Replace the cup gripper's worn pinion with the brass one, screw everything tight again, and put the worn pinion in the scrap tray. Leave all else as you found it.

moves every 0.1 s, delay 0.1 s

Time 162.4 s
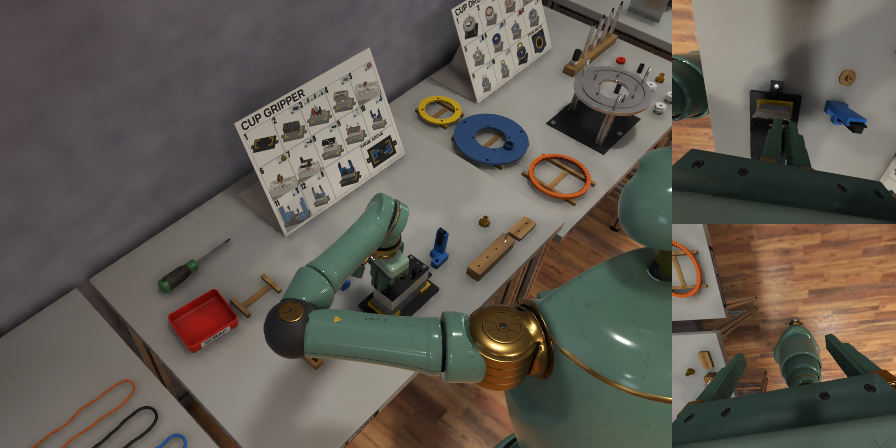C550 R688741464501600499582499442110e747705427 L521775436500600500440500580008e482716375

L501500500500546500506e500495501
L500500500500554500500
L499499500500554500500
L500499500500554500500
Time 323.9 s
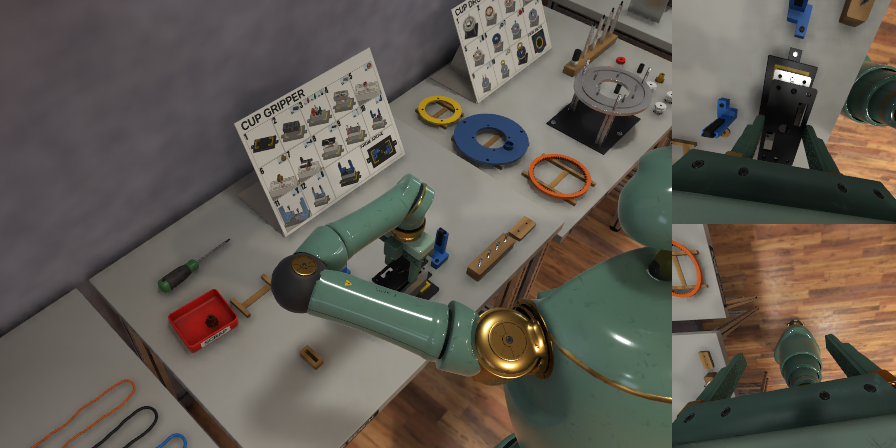C550 R688741464500600499582499442110e747705427 L532767439500600500570500429053e485702386

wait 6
L502501502
L504502504
L504504504
L503505504
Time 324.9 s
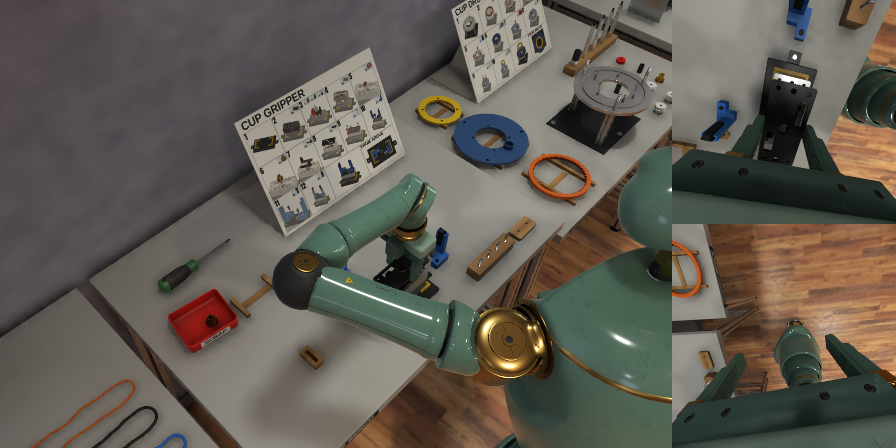C550 R688741464501600499582499442110e747705427 L533768441500600500570500429053e485702388

L502506503
L501505501
L500502500
hold
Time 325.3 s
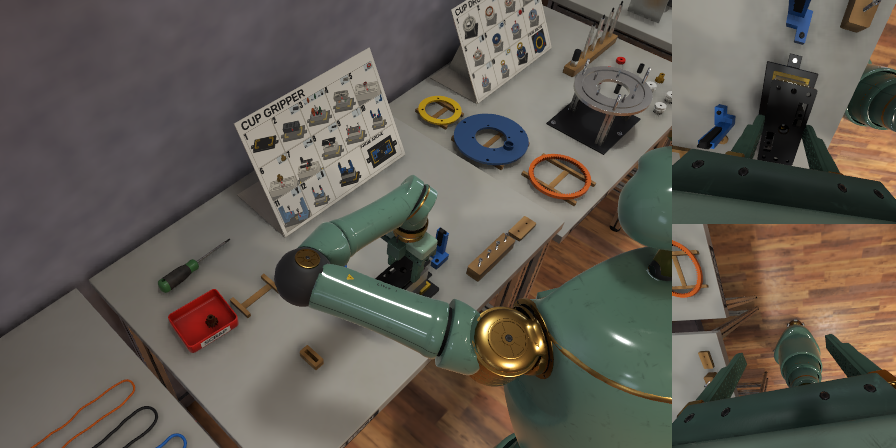C550 R688741464501600499582499442110e747705427 L534771442500600500570500429053e486703390

hold
L500501500
L500502500
L500504500
L500505500
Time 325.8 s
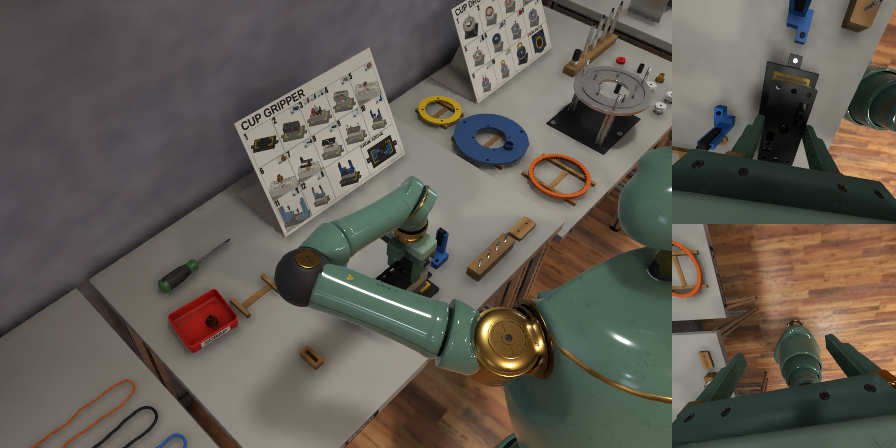C550 R688741464500600499582499442110e747705427 L534772442500600500570500429053e486703390

L500504499
L500503499
hold
L500502499499500499500
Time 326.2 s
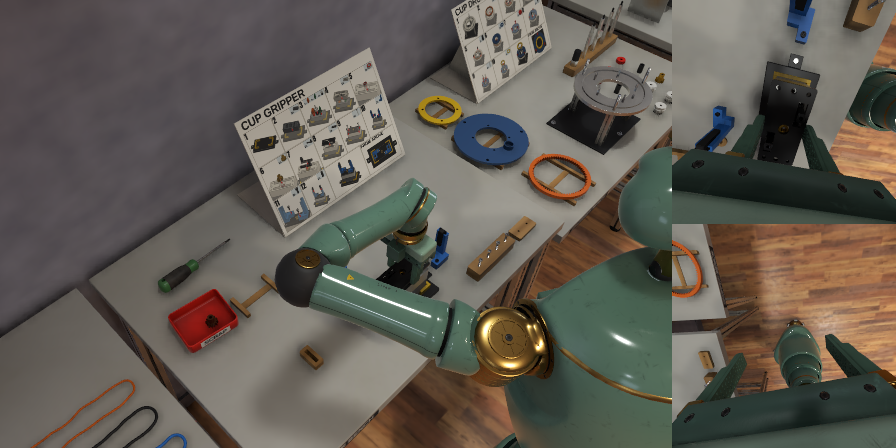C550 R688741464500600499582499442110e747705427 L534773442499600500570500429053e486704390

hold
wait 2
L500501499
L499501499
L499501498
